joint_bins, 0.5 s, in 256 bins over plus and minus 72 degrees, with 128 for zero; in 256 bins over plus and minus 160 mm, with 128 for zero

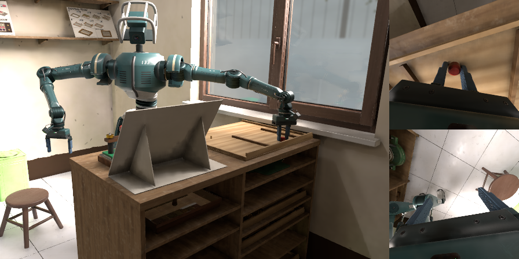R joints 44 83 -86 118 -118 56 -137, 281 -380 683, 0 0 -100, 0 -100 0, 110. L joints 60 83 -85 27 -68 76 -39, 236 793 804, 0 0 -100, 34 -94 0, 31. Torso joints 332. Base. Camera 1866 557 1244, -96 -12 -25, -13 99 2

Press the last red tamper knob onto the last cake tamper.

128 128 128 128 128 128 128 255 132 130 129 131 124 130 130 0 128 128 128 128
